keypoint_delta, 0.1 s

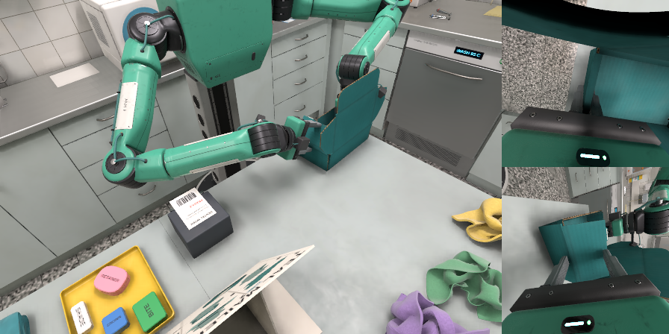R 129 526 670, 66 47 58, 35 -88 31, 68. L 285 604 816, 7 100 -6, -75 2 -66, 9. Camera 625, -7 68 73, 100 10 0

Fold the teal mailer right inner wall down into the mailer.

R507491506486516489497524498 L498505499508500505500499498
